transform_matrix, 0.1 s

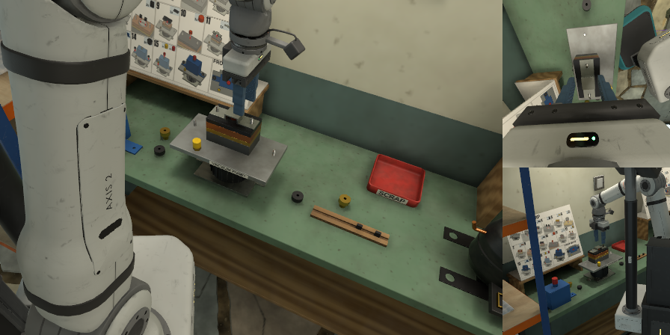R 271 403 210, 1 0 -100, -49 -87 -1, 44. Base. Camera 206 -188 648, 11 68 -72, 99 -8 8
matrix: 0.872 -0.490 0.006 0.271 -0.490 -0.872 0.002 0.403 0.004 -0.005 -1.000 0.210; gripper: 0.044
base: 0.000 0.000 0.000

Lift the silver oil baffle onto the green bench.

matrix: 0.871 -0.491 -0.001 0.254 -0.491 -0.871 0.004 0.411 -0.003 -0.003 -1.000 0.198
